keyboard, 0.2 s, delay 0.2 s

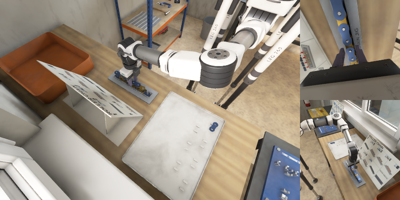R -92 614 487, 0 100 0, 59 0 81, 34. Base. Camera 1473, 0 86 51, 100 0 0

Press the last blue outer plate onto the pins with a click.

> d5 r6 s4 z6
